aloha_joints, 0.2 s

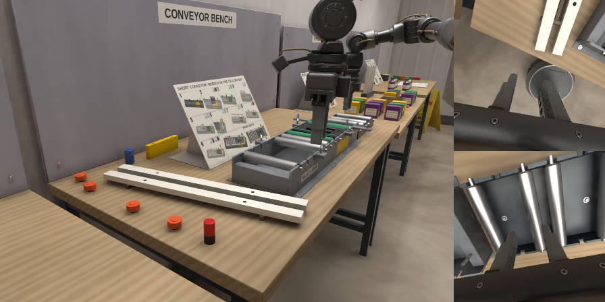R joints 113 75 -126 89 -77 7 -65, 420 -609 937, 0 1 -100, -20 -98 -1, 39. L joints 127 51 -122 130 -74 16 -15, 410 340 1047, 0 0 -100, 1 -100 0, 39. Torso joints 756. Base. Camera 330 946 1214, 39 -86 -33, -91 -42 1
[2.212, 0.892, -2.123, 2.274, -1.295, 0.273, -0.255, 0.35, 1.977, 1.302, -2.202, 1.555, -1.336, 0.117, -1.139, 0.35, 0.756, 0.000, 0.000, 0.000]

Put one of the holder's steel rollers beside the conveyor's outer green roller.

[2.210, 0.892, -2.124, 2.274, -1.295, 0.271, -0.256, 0.35, 1.983, 1.321, -2.249, 1.317, -1.329, 0.164, -1.390, 0.35, 0.756, 0.000, 0.000, 0.000]
